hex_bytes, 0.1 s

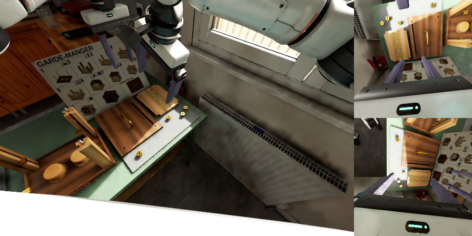R -69 265 341, -23 94 25, -65 -34 68, 128. L -213 277 494, 2 100 -2, -73 0 -69, 61. Base. Head 6 53. Camera 544, 0 79 61, 100 0 0

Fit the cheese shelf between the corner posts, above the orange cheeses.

80080080080080080000080080080080080080086295D800800800800
